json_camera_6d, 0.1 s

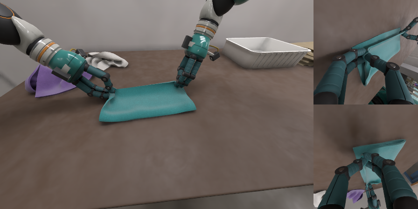R 82 -80 374, -35 82 46, 15 53 -83, 0, tips 0 -5 146, 12 3 147, -12 5 147. L -153 -43 342, 64 48 60, 77 -39 -51, 0, tips 0 6 142, 12 -7 145, -12 -8 145. Base. Head -3 45. Camera 242, 0 -71 -71
{"right": {"position": [0.082, -0.080, 0.374], "rotation": [0.925, 0.223, 0.309, 0.149, 0.534, -0.833], "gripper": 0.000, "thumb": [0.000, -0.005, 0.146], "index": [0.012, 0.003, 0.147], "middle": [-0.012, 0.005, 0.147]}, "left": {"position": [-0.153, -0.043, 0.342], "rotation": [0.007, -0.787, 0.617, 0.770, -0.390, -0.505], "gripper": 0.000, "thumb": [0.000, 0.006, 0.142], "index": [0.012, -0.007, 0.145], "middle": [-0.012, -0.008, 0.145]}, "base": [0.000, 0.000, 0.000], "head": [-0.053, 0.784]}

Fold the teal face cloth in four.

{"right": {"position": [0.082, -0.079, 0.376], "rotation": [0.925, 0.223, 0.308, 0.148, 0.535, -0.832], "gripper": 0.000, "thumb": [0.000, 0.020, 0.131], "index": [0.012, -0.016, 0.137], "middle": [-0.012, -0.016, 0.136]}, "left": {"position": [-0.154, -0.044, 0.343], "rotation": [-0.015, -0.778, 0.628, 0.776, -0.406, -0.483], "gripper": 0.000, "thumb": [0.000, -0.009, 0.134], "index": [0.012, 0.005, 0.139], "middle": [-0.012, 0.005, 0.139]}, "base": [0.000, 0.000, 0.000], "head": [-0.053, 0.783]}
